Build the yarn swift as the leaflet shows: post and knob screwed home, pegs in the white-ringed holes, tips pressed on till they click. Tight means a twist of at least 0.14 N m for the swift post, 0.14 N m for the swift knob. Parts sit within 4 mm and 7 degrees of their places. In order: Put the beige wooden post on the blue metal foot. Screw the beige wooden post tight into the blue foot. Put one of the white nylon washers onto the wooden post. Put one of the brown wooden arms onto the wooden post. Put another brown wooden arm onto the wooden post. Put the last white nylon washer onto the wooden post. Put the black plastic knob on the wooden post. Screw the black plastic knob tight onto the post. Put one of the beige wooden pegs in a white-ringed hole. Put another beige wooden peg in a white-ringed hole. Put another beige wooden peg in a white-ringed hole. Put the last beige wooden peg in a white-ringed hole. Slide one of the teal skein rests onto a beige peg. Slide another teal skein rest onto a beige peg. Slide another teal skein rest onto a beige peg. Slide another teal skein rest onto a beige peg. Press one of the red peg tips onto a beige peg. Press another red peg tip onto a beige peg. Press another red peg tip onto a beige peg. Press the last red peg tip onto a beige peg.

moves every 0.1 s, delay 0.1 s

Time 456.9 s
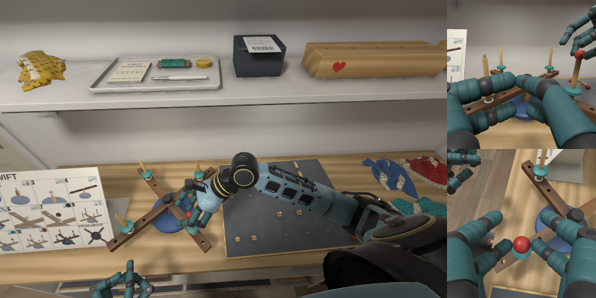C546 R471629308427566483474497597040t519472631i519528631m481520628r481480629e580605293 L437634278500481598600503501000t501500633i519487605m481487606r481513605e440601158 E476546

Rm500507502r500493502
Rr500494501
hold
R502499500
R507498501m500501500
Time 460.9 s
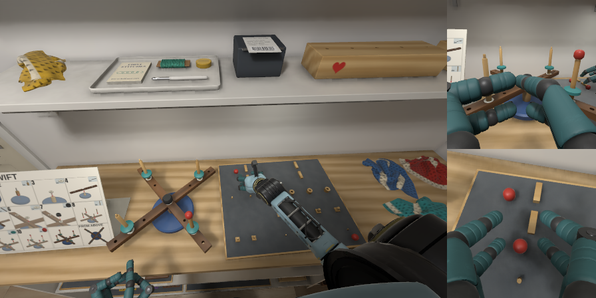C546 R524671365480566573596497529040t519472631i519528631m481528631r481472631e573619261 L437634278500481598600503501000t501500633i519487605m481487606r481513605e440601158 E476546

R499512499
hold
hold
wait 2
R499502500t500503499i500496499m500497499r500503499
R499504500t500512497i500483496m500484496r500516496
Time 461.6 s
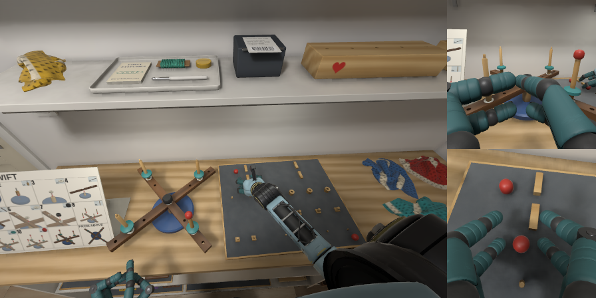C546 R524675364482566573596497526040t519472631i519528631m481528631r481472631e569621260 L437634278500481598600503501000t501500633i519487605m481487606r481513605e440601158 E476546

Rt500504499i500494499m500494499r500506499
Rt500513497i500481494m500481495r500519495
Rt500497502i500505502m500505502r500495502
hold
Rt500493502m500509503r500492503
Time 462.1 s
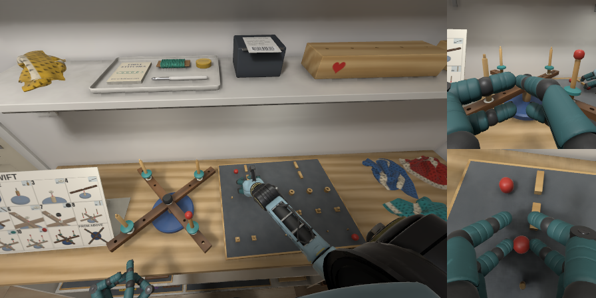C546 R524677364482565573596497526016t519482629i519515628m481517629r481483629e569621260 L437634278500481598600503501000t501500633i519487605m481487606r481513605e440601158 E476546

Ri500506501m500505501r500495501
Rt500505500i500496500m500496500r500504500
Rt500505500i500495500m500491500
Rt500505500m500490500r500510500
Rt500505500i500495500m500495500r500505500
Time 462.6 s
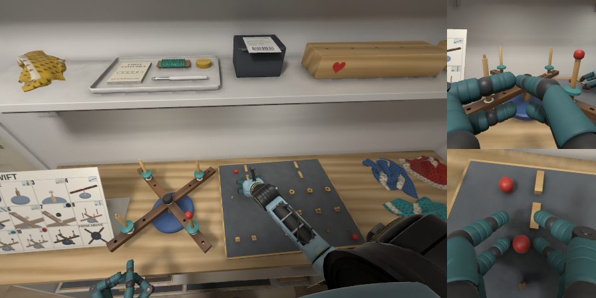C546 R524677364482566573596497526024t519480631i519520631m481521631r481479631e569621260 L437634278500481598600503501000t501500633i519487605m481487606r481513605e440601158 E476546

Rt500505500i500495500m500496500r500505500
Rt500503499i500496499m500495498r500505498
Rt500508496i500487494m500484493r500516493
Rt500513493i500479489m500474487r500525488
Rt500513494i500480490m500474487r500525488
